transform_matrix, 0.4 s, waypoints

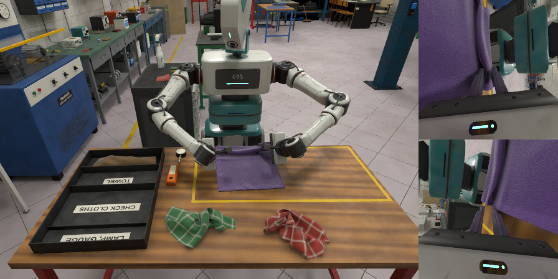R 332 -115 857, -84 12 -53, 54 6 -84, 23. L 303 110 856, -78 -32 -53, -54 -8 84, 24. Base. Camera 1299 -106 1535, -85 -2 -53, -1 100 -2
right matrix: 0.066 0.543 -0.837 0.332 0.991 0.062 0.119 -0.115 0.116 -0.837 -0.534 0.857; gripper: 0.023
left matrix: 0.306 -0.539 -0.785 0.303 -0.945 -0.076 -0.317 0.110 0.112 0.839 -0.533 0.856; gripper: 0.024
base: 0.000 0.000 0.000

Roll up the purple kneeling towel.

right matrix: 0.061 0.562 -0.825 0.337 0.991 0.067 0.119 -0.156 0.122 -0.824 -0.553 0.860; gripper: 0.026
left matrix: 0.299 -0.558 -0.774 0.298 -0.947 -0.077 -0.311 0.150 0.114 0.826 -0.552 0.858; gripper: 0.029
